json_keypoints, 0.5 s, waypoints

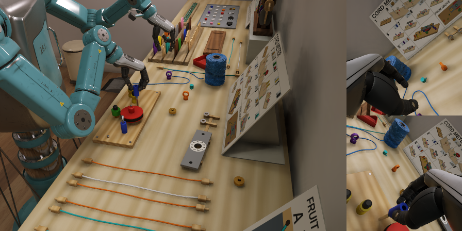R 399 4 113, 0 0 -100, 100 0 0, 12, tips 16 33 124, 21 59 124, 4 60 125. L 536 180 175, 0 0 -100, -95 30 0, 17, tips 15 -25 124, 15 -69 126, 7 -44 74. Base. Camera 376 -909 643, 14 79 -59, 98 -18 -1
{"right": {"points": [398.9, 4.1, 232.7, 383.5, 4.3, 112.7, 415.4, 4.5, 112.8], "thumb": [16.0, 33.0, 124.0], "index": [21.2, 59.3, 124.4], "middle": [4.5, 60.3, 125.2]}, "left": {"points": [536.3, 180.9, 294.7, 518.7, 185.9, 174.6, 553.9, 174.8, 174.7], "thumb": [15.2, -24.5, 124.3], "index": [15.2, -68.9, 125.8], "middle": [6.5, -43.8, 73.9]}, "base": [0.0, 0.0, 0.000]}

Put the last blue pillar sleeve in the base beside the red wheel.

{"right": {"points": [398.9, 4.2, 219.9, 389.5, 4.4, 99.8, 409.5, 4.5, 99.9], "thumb": [16.2, 40.1, 122.0], "index": [20.9, 56.2, 123.3], "middle": [4.0, 56.1, 123.4]}, "left": {"points": [536.3, 180.8, 294.6, 518.9, 185.7, 174.6, 553.6, 174.9, 174.6], "thumb": [15.5, -25.1, 124.3], "index": [15.1, -68.7, 125.7], "middle": [6.5, -43.9, 74.1]}}
